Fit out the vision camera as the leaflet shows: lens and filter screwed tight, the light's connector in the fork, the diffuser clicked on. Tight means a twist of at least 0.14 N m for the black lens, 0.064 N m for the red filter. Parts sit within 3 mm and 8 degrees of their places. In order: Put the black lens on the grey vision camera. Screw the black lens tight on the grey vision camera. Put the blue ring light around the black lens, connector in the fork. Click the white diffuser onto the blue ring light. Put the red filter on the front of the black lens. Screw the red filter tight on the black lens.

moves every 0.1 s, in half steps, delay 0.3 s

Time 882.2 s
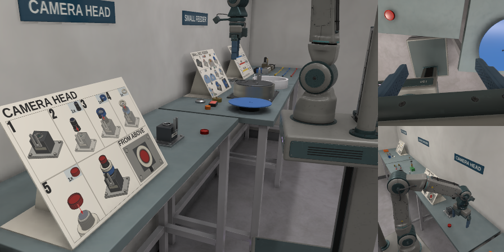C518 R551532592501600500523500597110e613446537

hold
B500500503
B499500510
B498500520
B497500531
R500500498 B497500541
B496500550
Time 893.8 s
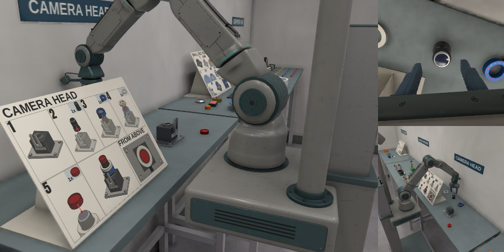C518 R423583503500600500501500600062e486473471

R500518500
R500510500500500500460
R500504500500500500460
R500502500500500500460
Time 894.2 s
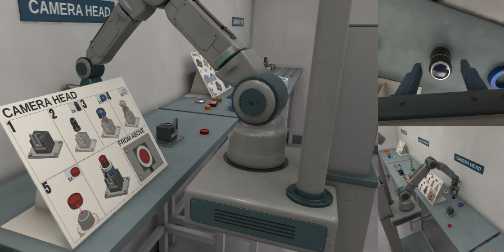C518 R422592503500600500501500600062e483477473

R500500500500500500490
R500500500500500500490
R500500500500500500490
hold
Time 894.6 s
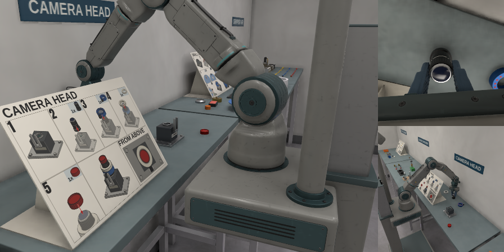C518 R422593503500600500501500600035e483478473

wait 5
R512476504500488500500
R527454509500470500500
R553438523500440500500
R579440535500412500500
R598444545500394500500
R606450546500388500500
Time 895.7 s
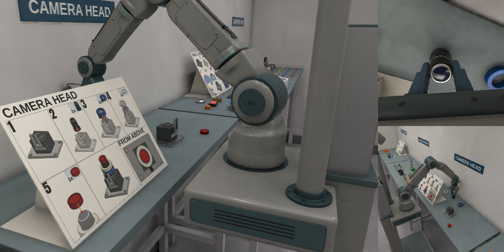C518 R425588504500600500491500600035e486475474

R611454547500384500500
R611456547500384500500
R611454547501384502500
R609456547501384502500
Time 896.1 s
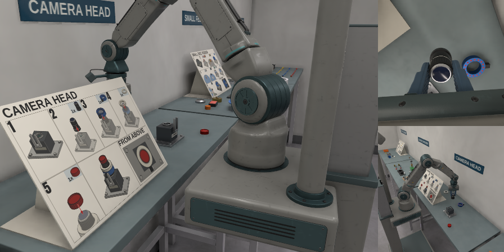C518 R444577513500600500428500569035e505465479

R599462542502396499500
R584470537502412499500
R561484527500438500500
R540494517500462500500
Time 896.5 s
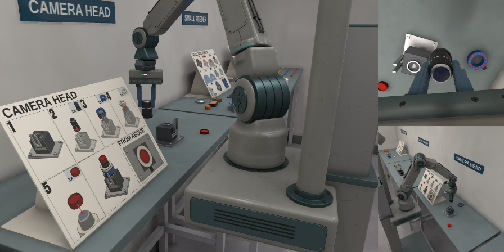C518 R467567522499600500400499492035e525458479

R520504508499482498500
R505506502
R500506500
hold
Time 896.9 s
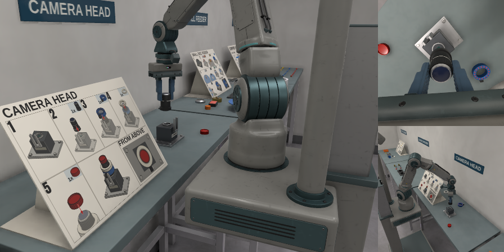C518 R481563528500600500415500447035e534455478

hold
hold
R500508500501476502500
R499518498500452500500e530516536
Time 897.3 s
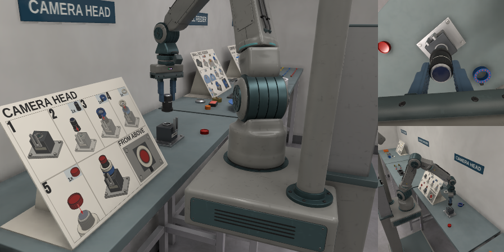C518 R482565528500600500417500445035e534456479

R499524498500446500500e558532566
R501528502501466502500e554534565
R501532502e531530550
R497532499e512524534
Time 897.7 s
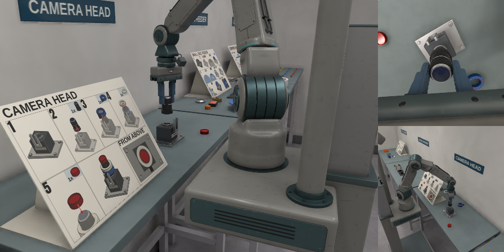C518 R482567528501600500431500428035e536457482

R499526498500500500500e505518526
R502518499e505514519
R500512500e506512515
R500510500e507512512
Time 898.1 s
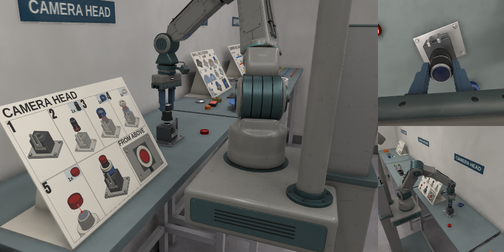C518 R482574528500600500439500421035e544463493

R500508500e507510512
Re505506509
hold
hold
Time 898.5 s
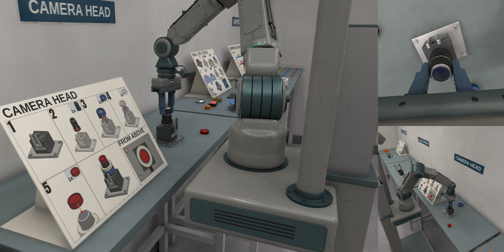C518 R482576529500600500439500421035e546466497

R502504499500550500500
R500504500497600499500
R500504500497622499500
R500504500497624499500
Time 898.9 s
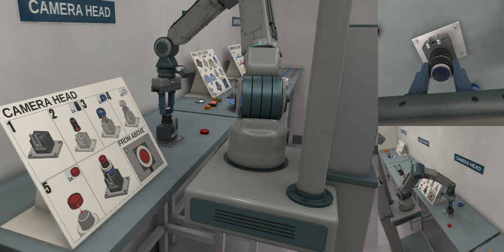C518 R482576529500600500436500423035e546467497

R500504500498624501500
R500504500498624501500
R500504500498624501500
R500504500498624501500
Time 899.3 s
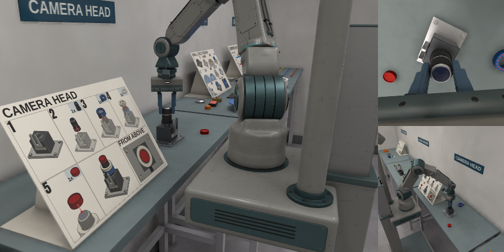C518 R482576529500600500400500499035e539463492

R500504500498624501500
R500504500498624501500
R500506500498626501500e476498487
R500506500498626501500
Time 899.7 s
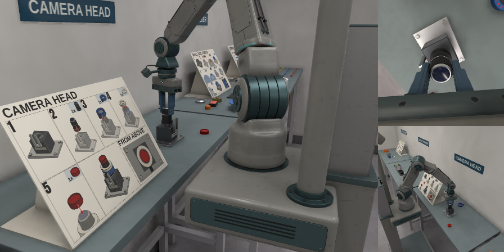C518 R482576529500600501436499577035e532460486

R500506500498624501500
R500506500498624501500
R500504500498624501500
R500504500498624501500
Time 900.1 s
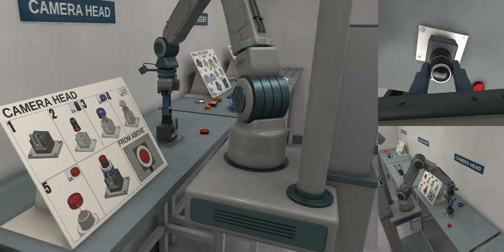C518 R482576528500600501521499598035e527458482

R500504500498624501500
R500502500499626503500
R500502500499626503500
R500500500499624503500
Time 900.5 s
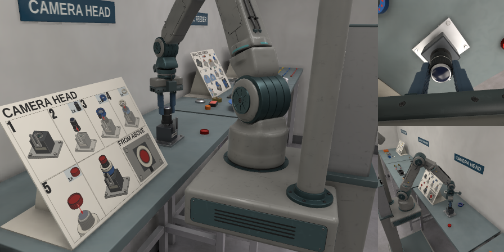C518 R482576528501600501589499545035e521458478

R500500500499624503500e483500489
R500498500499624503500
R501496502499624503500
R501496502501624502500
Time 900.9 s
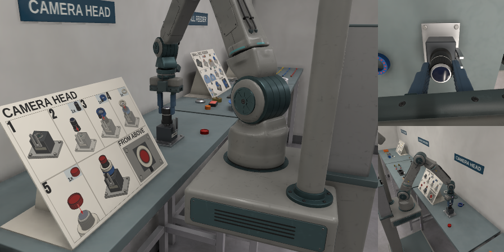C518 R482576528501600500591499458035e516458474

R501494502501622502500
R501494502501622502500
R501492502501622502500
R501492502500614500500e484502485
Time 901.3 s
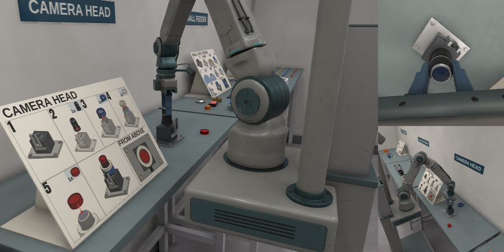C518 R482576528500600500523500403035e512458471

R501492502500574500500
hold
hold
hold
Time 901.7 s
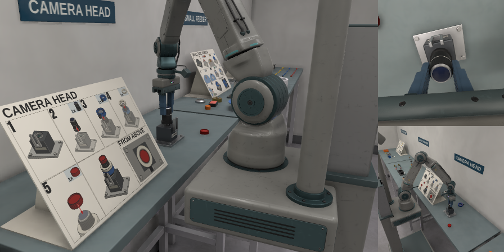C518 R482576528500600500443500418035e507459468

R501496502500498500515
R500498500500496500512
R499500498500494500500
R499504498500486500500
R502502499500448500500
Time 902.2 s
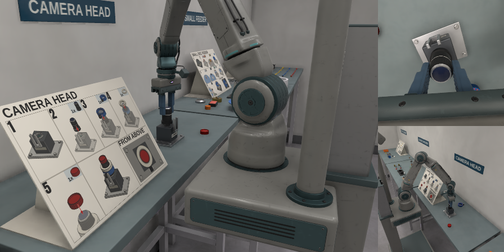C518 R482576529500600500439500421046e506459468

R502500499500404500500
R500500500500382500500
R500500500500378500500
R500500500500378500500
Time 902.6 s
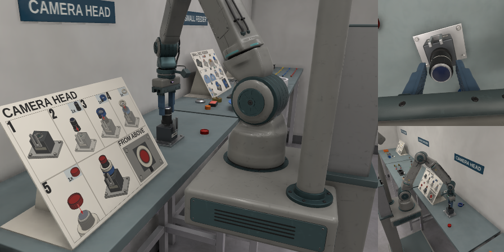C518 R482576528500600500454500411047e507459468

R500500500500378500500
R499500498500378500500
R500500500501378502500
R500500500501378502500
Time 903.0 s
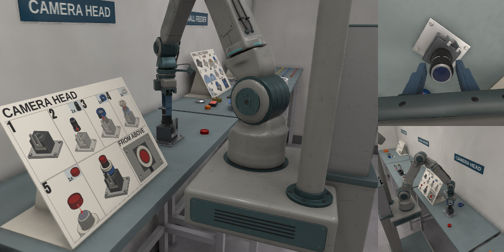C518 R482576529500600500538500408047e512458471

R500500500500380500500
R500500500500380500500e527500520
R500500500500378500500
R502500499502378499500
